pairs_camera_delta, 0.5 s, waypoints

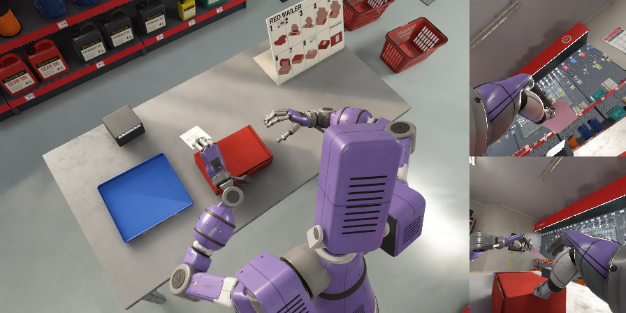R 149 -92 1265, -82 56 15, -51 -58 -64, 78, tips 15 0 124, 21 93 125, 4 93 125, -12 94 122. L -114 -49 1155, -55 -49 68, 13 75 65, 0, tips 16 -39 124, 22 -51 126, 4 -50 125, -13 -47 122. Base. Camera 1235, 6 -43 -90

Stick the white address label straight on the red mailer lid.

R: position x=+0 y=+0 z=+0 grip=+1 thumb thumb_x=+0 thumb_y=+0 thumb_z=+0 index index_x=+0 index_y=+0 index_z=+0 middle middle_x=+0 middle_y=+0 middle_z=+0 ring ring_x=+0 ring_y=+0 ring_z=+0 | L: position x=+63 y=+13 z=+11 rotation rx=-0.5 ry=-0.4 rz=+1.7 thumb thumb_x=+1 thumb_y=-9 thumb_z=-3 index index_x=-1 index_y=+8 index_z=-3 middle middle_x=+0 middle_y=+1 middle_z=+0 ring ring_x=+0 ring_y=+2 ring_z=-1 | base forward=+0 left=+0 turn_left=+0.0
